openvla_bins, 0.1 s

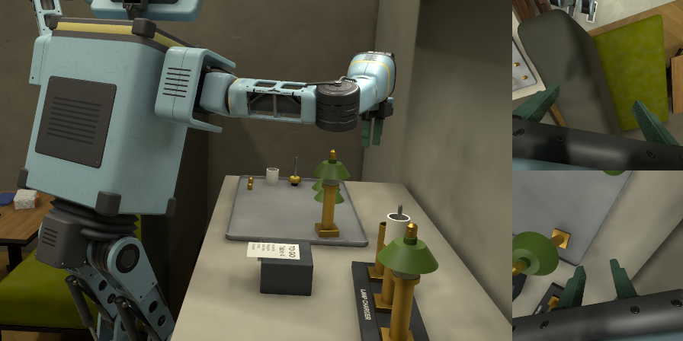R 316 -79 1426, -4 96 28, 75 -15 64, 37. L -381 -352 1766, -4 96 28, -84 -18 51, 110. Base. Camera 1382, 4 -96 -28

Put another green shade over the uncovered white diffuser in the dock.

128 127 130 128 127 128 94 128 128 128 128 128 128 255 128 128 128
